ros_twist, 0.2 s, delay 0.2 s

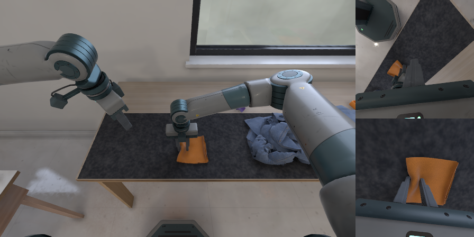R 500 -26 16, 0 -7 -100, 1 -100 7, 29. L 450 176 260, 12 -12 -98, 71 71 0, 0. Base. Head 0 49. Camera 134 2 659, 66 0 -75, 0 -100 0

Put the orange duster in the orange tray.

right_twist: {linear: {x: 0.000, y: -0.002, z: 0.002}, angular: {x: 0.00, y: 0.00, z: 0.00}}
right_gripper: {position: 0.019}
left_twist: {linear: {x: 0.000, y: 0.000, z: 0.000}, angular: {x: 0.00, y: 0.00, z: 0.00}}
left_gripper: {position: 0.000}
cmd_vel: {linear: {x: 0.000, y: 0.000}, angular: {z: 0.00}}
head: {pan: 0.00, tilt: 0.00}
